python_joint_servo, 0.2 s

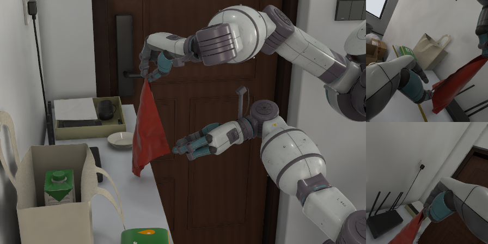R joints 157 -12 -108 50 59 -115 95, 883 102 1286, 30 -48 -82, 44 -70 57, 0, tips 21 49 151, 27 67 153, 9 56 79. L joints 102 43 -60 127 8 -100 149, 800 138 1087, 87 -36 -34, -38 -92 0, 12, tips 21 -36 153, 23 -82 155, 8 -54 93. Torso joints 313. Camera 1044 1404 1679, -18 -91 -37, -98 19 1
right.servo_j([2.742, -0.211, -1.893, 0.865, 1.028, -2.007, 1.661])
right.gripper.move(0.000)
right.move_thumb(0.021, 0.049, 0.151)
right.move_index(0.027, 0.067, 0.153)
right.move_middle(0.009, 0.056, 0.079)
left.servo_j([1.774, 0.744, -1.046, 2.219, 0.139, -1.753, 2.595])
left.gripper.move(0.012)
left.move_thumb(0.021, -0.036, 0.153)
left.move_index(0.023, -0.082, 0.155)
left.move_middle(0.008, -0.054, 0.093)
torso.move(0.313)

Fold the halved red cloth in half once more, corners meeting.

right.servo_j([2.745, -0.211, -1.892, 0.863, 1.028, -2.008, 1.658])
right.move_thumb(0.024, 0.067, 0.144)
right.move_index(0.028, 0.050, 0.146)
right.move_middle(0.009, 0.055, 0.078)
left.servo_j([1.787, 0.727, -1.065, 2.172, 0.131, -1.723, 2.601])
left.gripper.move(0.005)
left.move_thumb(0.021, -0.038, 0.153)
left.move_index(0.023, -0.080, 0.155)
left.move_middle(0.008, -0.054, 0.092)
torso.move(0.311)
